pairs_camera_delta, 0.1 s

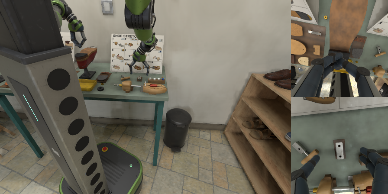R -44 -176 997, -2 83 56, 100 5 -4, 100, tips 0 -59 146, 12 58 146, -12 58 147. L -440 -348 928, -2 83 56, 100 0 3, 0, tips 0 0 142, 12 0 145, -12 -2 145. Base. Camera 1265, 2 -83 -56

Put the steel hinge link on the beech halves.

R: position x=+0 y=+2 z=+2 grip=-22 thumb thumb_x=+0 thumb_y=+11 thumb_z=+0 index index_x=+0 index_y=-13 index_z=+0 middle middle_x=+0 middle_y=-12 middle_z=+0 | L: position x=+0 y=+0 z=+0 grip=+1 thumb thumb_x=+0 thumb_y=-19 thumb_z=-13 index index_x=+0 index_y=+17 index_z=-10 middle middle_x=+0 middle_y=+16 middle_z=-9 | base forward=+0 left=+0 turn_left=+0.0
